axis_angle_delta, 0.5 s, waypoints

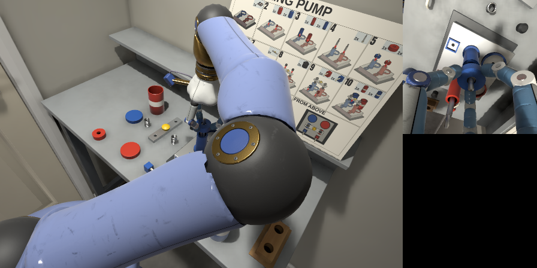R 498 -22 160, -1 -1 -100, 98 -18 -1, 33, tips 0 -21 146, 22 13 146, -23 14 146. Base. Camera 105 -231 589, 61 32 -73, 54 -84 8

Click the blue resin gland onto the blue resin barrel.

position: -0.1 0.0 -1.0; rotation: 0.68 -0.73 0.05 0.8; gripper: 1.9; thumb: 0.0 2.0 -1.0; index: -2.3 -1.4 -1.4; middle: 2.6 -1.6 -1.5
base: 0.0 0.0 0.0
